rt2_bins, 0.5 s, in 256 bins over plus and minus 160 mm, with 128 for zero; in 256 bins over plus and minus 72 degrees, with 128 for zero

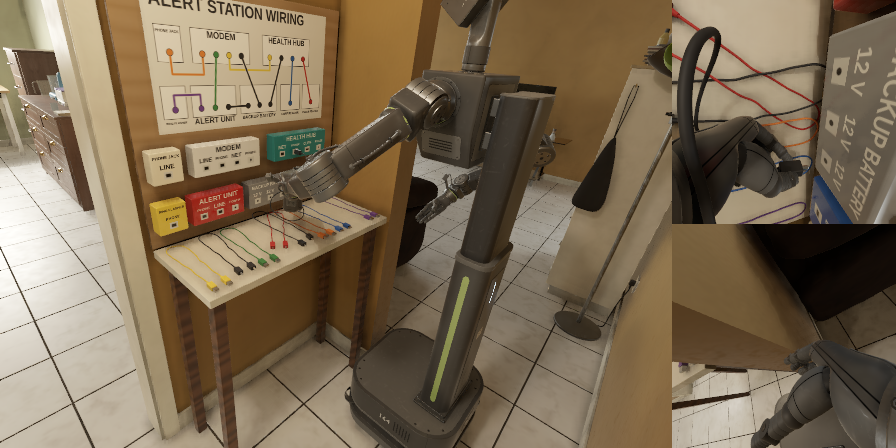R 209 -223 818, -3 94 -33, 70 -21 -68, 81, tips 13 -10 103, 18 89 104, 3 89 105, -11 90 102, -24 88 86. L 517 237 904, 67 -72 -17, 6 -18 98, 4, tips 11 -27 104, 14 -50 106, 6 -37 53, -9 -36 47, -18 -35 42. Base. Camera -367 1015 1386, 58 -68 -44, -74 -67 7

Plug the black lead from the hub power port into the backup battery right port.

0 128 128 128 128 128 128 0 128 128 128 128 128 128 128 128 128 128 128 128 128 128 128 139 128 128 129 136 136 255 128 128 128 128 128 128 128 128 128 128 128 128 128 128 128 128 128 128
